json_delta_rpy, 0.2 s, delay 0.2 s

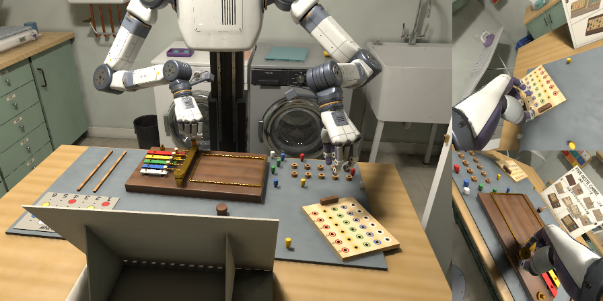R 346 -55 935, 1 0 -100, 88 47 0, 16, tips 15 26 124, 15 70 126, 6 45 69, -10 42 61, -22 41 56. L 561 342 988, 0 0 -100, -91 -41 0, 12, tips 11 -26 124, 21 -72 125, 6 -34 78, -12 -67 121, -18 -33 68. Base. Camera 1418 181 1490, -87 -11 -48, -12 99 -2

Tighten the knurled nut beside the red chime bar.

{"right": {"grip": 0.08, "thumb": {"thumb_x": -7.7, "thumb_y": 6.3, "thumb_z": 0.1}, "index": {"index_x": 7.6, "index_y": -5.9, "index_z": 0.1}}}
